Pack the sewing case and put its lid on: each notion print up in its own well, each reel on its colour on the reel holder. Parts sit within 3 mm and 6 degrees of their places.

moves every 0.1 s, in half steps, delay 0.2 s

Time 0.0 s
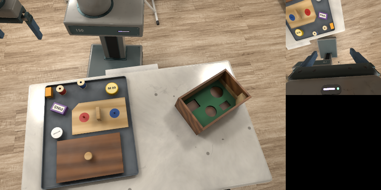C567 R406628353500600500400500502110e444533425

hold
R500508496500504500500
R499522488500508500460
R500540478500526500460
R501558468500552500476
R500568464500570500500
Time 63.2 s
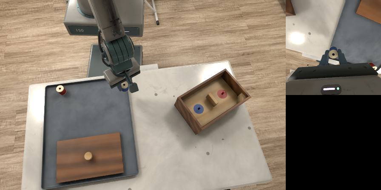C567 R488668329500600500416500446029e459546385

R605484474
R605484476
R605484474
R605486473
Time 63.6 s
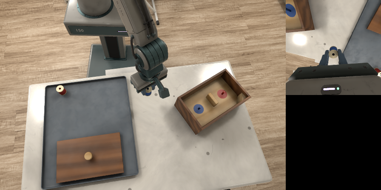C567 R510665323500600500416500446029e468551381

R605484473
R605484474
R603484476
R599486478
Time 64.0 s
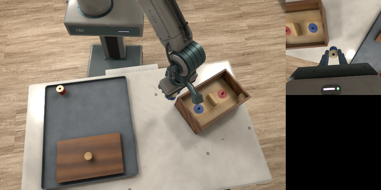C567 R532662318500600500416500446029e479558376

R591490479
R574500481
R556510486
R531516493
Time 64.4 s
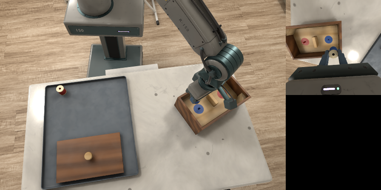C567 R552659314500600500416500446029e491568372

R512516497
R502512500
hold
hold
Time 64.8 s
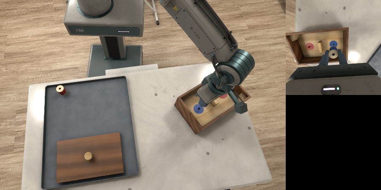C567 R557662312500600500416500446029e496575370

R498498500
hold
hold
R500510500
R500522498
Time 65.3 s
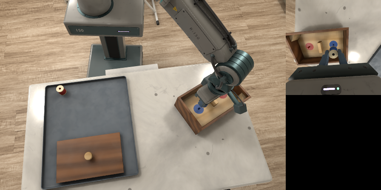C567 R557663312500600500416500446029e496575370

R498532498
R498534500
R498528500
R500520500
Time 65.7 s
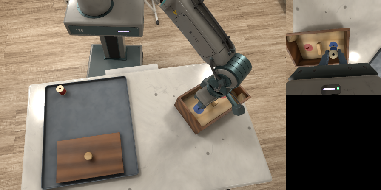C567 R557666312500600500416500446029e497577369

R500510500
hold
hold
hold
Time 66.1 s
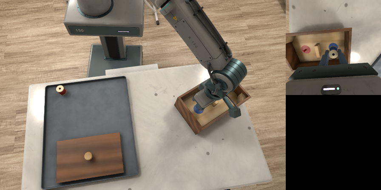C567 R557671312500600500416500446029e497578368

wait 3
R500502502
R500506502
R500510500
R500512500
R500512500
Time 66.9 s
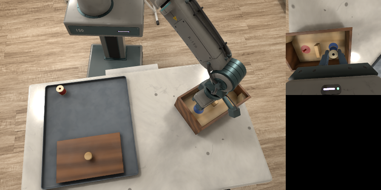C567 R557672312500600500416500446029e497578368

R500512500
R500512500
R500512500
R500512500
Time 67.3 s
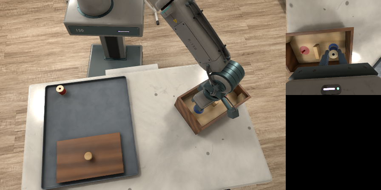C567 R557674312500600500416500446029e498579368

R500510500
R500510500
hold
hold
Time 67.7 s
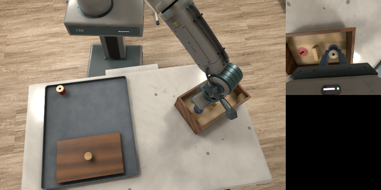C567 R557677312500600500416500446029e498581367

R500500500500500500514
R500500500500500500511
hold
hold
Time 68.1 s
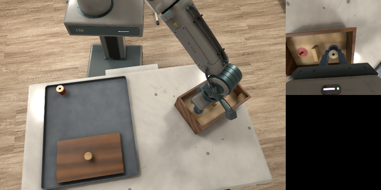C567 R557677312500600500416500446029e499581367

hold
R500486500
R498468502
R490450503
R476440504
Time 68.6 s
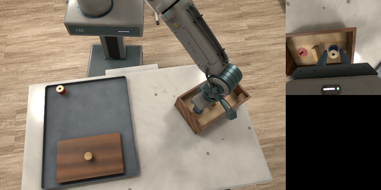C567 R557677312500600500416500446040e498581367

R449452507
R416476512502500500506
R394496515
R388504517
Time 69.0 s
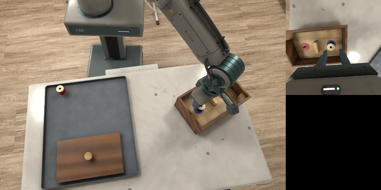C567 R552666313500600500416500446040e494573370

R388506519
R386506519
R386504519
R386504519
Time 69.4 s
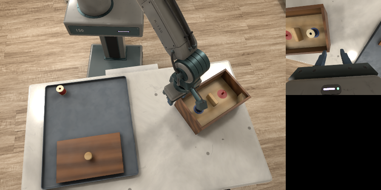C567 R530666316501600500416501446046e481561373

R386502519
R386502517
R386504519
R386506519
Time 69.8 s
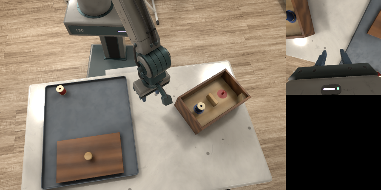C567 R506667320501600501416501446046e468553378

R386508519
R384506516
R384506516
R384504516
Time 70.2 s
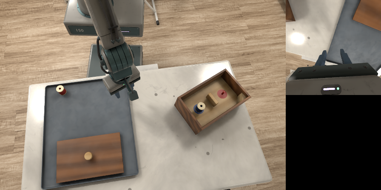C567 R483668324501600501416501446046e457548382

R384504518
R384504518
R384504518
R384504518
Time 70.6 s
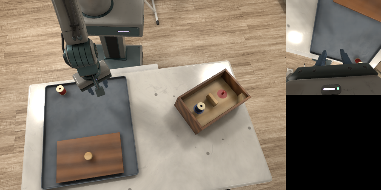C567 R459669327501600501416501446046e447546385

R386504519
R392506517
R410514513
R433526509
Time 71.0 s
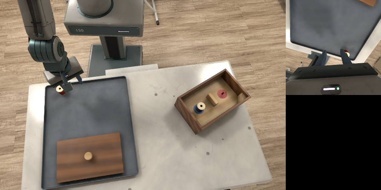C567 R435670331501600501416501446046e437545388

R459530506
R484528502
R496518500
hold
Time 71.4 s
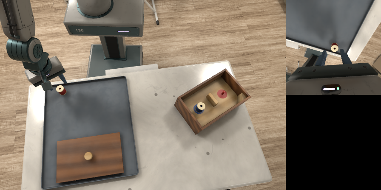C567 R420675333501600501416501446046e430547386

hold
hold
R500514500
R498528500
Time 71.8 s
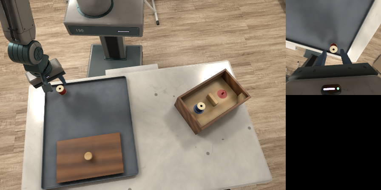C567 R420677333500600501416501446046e429548385

R498536500
R500534500
R500528500
R500520500
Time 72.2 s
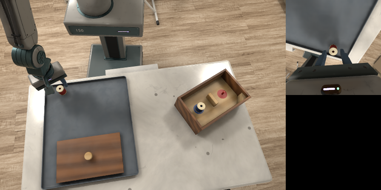C567 R419683333500600501416501446046e428550382

R500510500
hold
hold
hold
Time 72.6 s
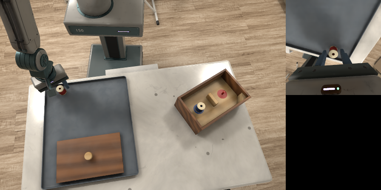C567 R419686333500600501416501446046e428553378

R500500500498500500460
R500500500498500500460
R500500500500500500460
hold
R500490500
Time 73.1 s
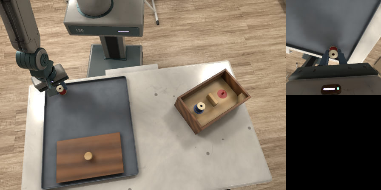C567 R419686333500600500416500446028e427552379

R500472502
R512454501
R532440497
R563446496
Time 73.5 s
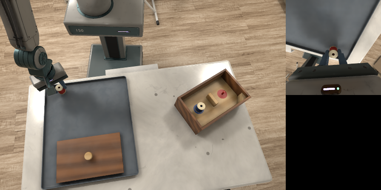C567 R420683333500600500416500446028e428551380

R591464497
R609480497
R613486495
R613488495
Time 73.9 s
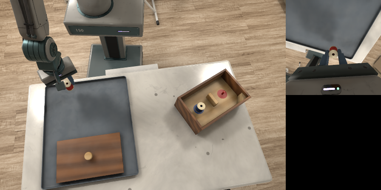C567 R434673333500600500416500446028e436546387

R613490497
R613488497
R613488495
R613488495
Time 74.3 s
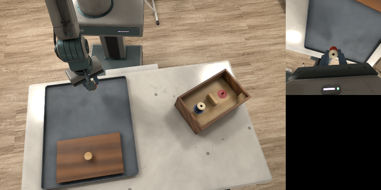C567 R457671332500600500416500446028e446544387

R613488495
R613488495
R613486495
R613486495
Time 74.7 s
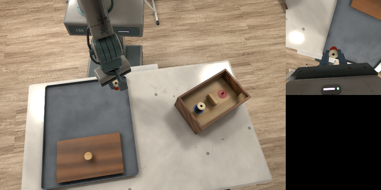C567 R481668331500600500416500446028e456545387

R613488497
R613488497
R613488497
R613488497
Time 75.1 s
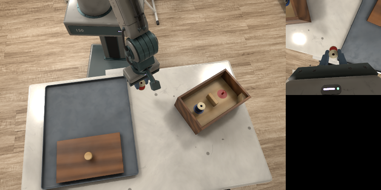C567 R504666330500600501416500446028e466548385

R613488495
R613488495
R615490496
R615490498
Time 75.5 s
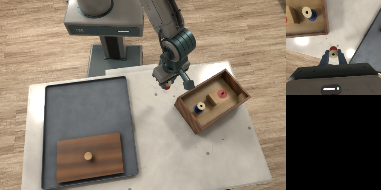C567 R528663329500600500416500446028e476553382

R613488497
R611488497
R611488495
R611490495
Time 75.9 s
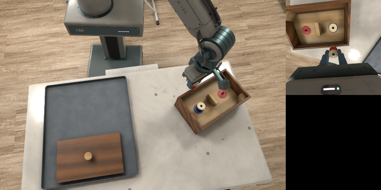C567 R551661329500600501416500446028e489561379

R607490495
R595496496
R575504498
R548512499
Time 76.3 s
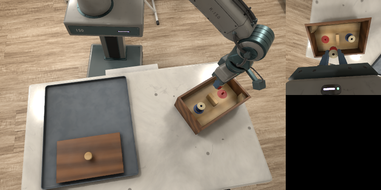C567 R574659328500600501416500446028e503573377

R524518498
R506516499
R502510500
hold
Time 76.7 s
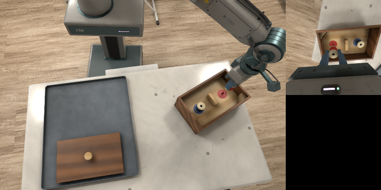C567 R583662328500600500416500446028e511583377

R500500500
hold
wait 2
R498512502
R498524502
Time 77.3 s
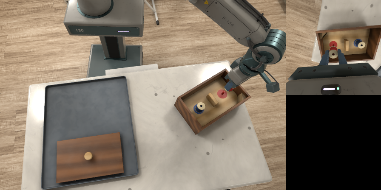C567 R583662328500600500416501446028e511584376

R498532502
R498534502
R498528502
R500518500
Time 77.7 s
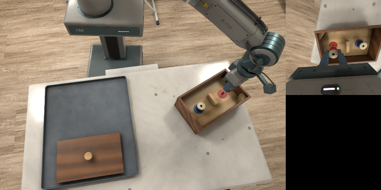C567 R582666328500600500416500446028e511585376

R500508500
hold
hold
hold
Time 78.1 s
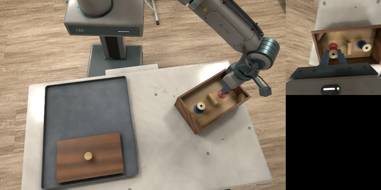C567 R582671328500600500416500446028e512586376

R500500500
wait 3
R500502500
R500506500
R500510500
R500510502
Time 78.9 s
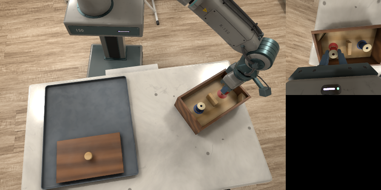C567 R582671328500600500416501446028e512586376

R500510502
R500512500
R500514498
R498512500
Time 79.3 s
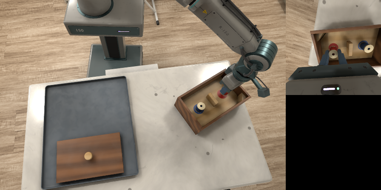C567 R583673328500600500416500446028e512587375

R500510500
R500510500
R500512500
R498510500
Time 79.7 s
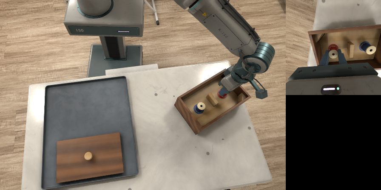C567 R583676328500600500416501446028e513588375

R498506500
hold
R500502500
hold
R500502500500500500514
R500502500500500500513
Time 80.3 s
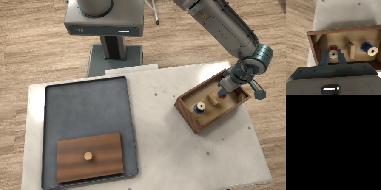C567 R583677328500600500416501446028e513589375

hold
hold
R500494500
R500478500
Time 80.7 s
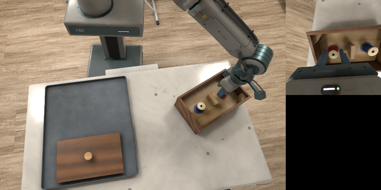C567 R583678328500600500416500446041e513589375

R496460500
R488444497
R473442487
R447460472500502500500
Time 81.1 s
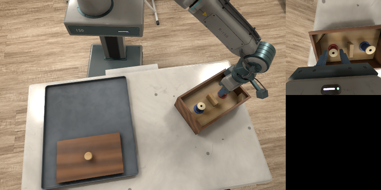C567 R582674328500600500416500446041e512587375

R422484460500504500510
R406498452500506500500
R400502452500508500500
R398504451500510500500
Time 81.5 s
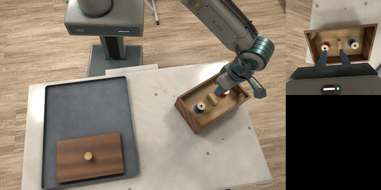C567 R573666323500600500415500447049e505579374

R398506451502510500500
R400504452502510500500
R400504452500510502500
R400504452500510502500
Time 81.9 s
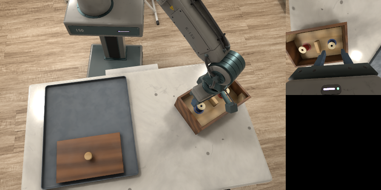C567 R552667313501600500412501453051e494573370

R400506452500510500500
R400504452500510500500
R398504453500510500500e446494478
R400504454500510500500e446498478
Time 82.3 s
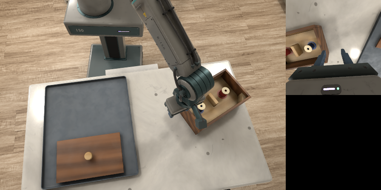C567 R532668303500600501409501459051e484570366

R398506451500510500500
R401506450500510500500
R403506450500510500500
R401504450500510500500
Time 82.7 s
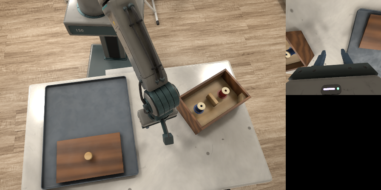C567 R511669293501600500406501466051e473569362

R400504452500510502500
R400504452500510502500
R402506452500510500500
R402506452500510500500
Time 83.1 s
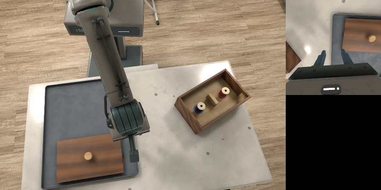C567 R490669283501600500404501473051e464572357

R402506452500510500500
R404506454498508500500
R412508459498506500500
R431518469
